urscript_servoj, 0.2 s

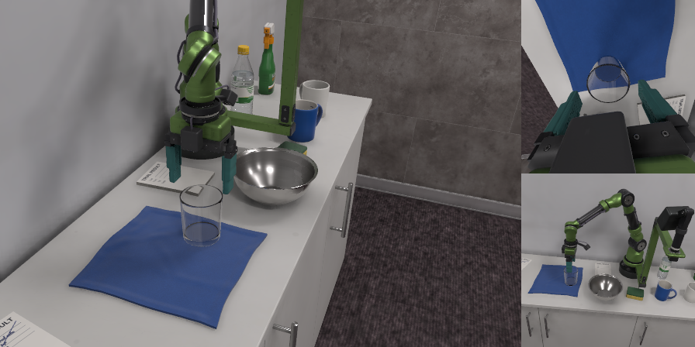R joints -29 21 -5 102 -16 67 5, 373 173 861, 0 0 -100, 0 -100 0, 94. Camera 1123 525 1332, -83 -27 -48, -33 94 4
servoj([-0.5069, 0.3680, -0.0902, 1.7843, -0.2791, 1.1637, 0.0825])
rq_move(0)

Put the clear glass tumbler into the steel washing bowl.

servoj([-0.5086, 0.3705, -0.0891, 1.7871, -0.2767, 1.1562, 0.0880])
